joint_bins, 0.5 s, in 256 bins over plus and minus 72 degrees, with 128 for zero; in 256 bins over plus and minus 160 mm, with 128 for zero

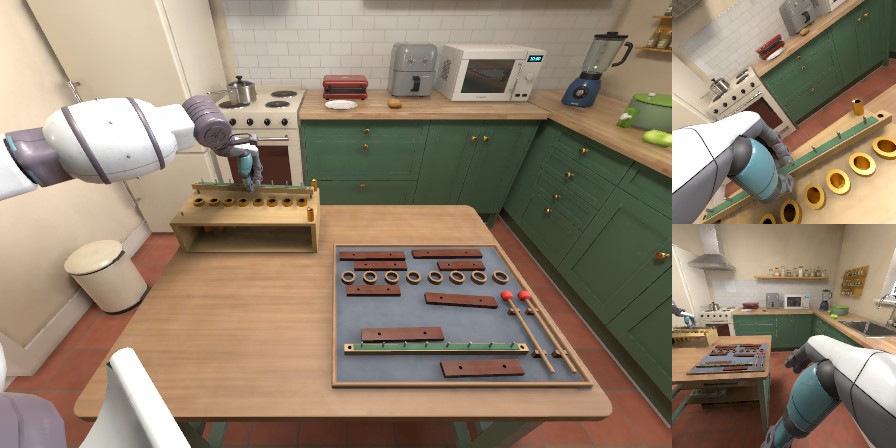R joints 13 58 64 111 117 -102 3, 401 -551 1152, -7 55 -83, 92 36 15, 119, tips 21 -13 152, 30 130 154, 6 130 155. L joints 139 98 -110 106 59 -64 51, 597 720 960, 0 0 -100, -80 -60 0, 11, tips 21 -42 152, 34 -73 155, 9 -74 154. Torso joints 406. Base. Head 40 38. Camera 212 56 1370, 60 51 -61, 65 -76 0

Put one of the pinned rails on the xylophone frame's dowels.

128 128 128 128 128 128 128 255 128 128 128 128 128 128 128 128 128 126 128 126 129 123 130 134 0 128 128 128 128 128 128 128 128 128 128 128 128 128 128 128
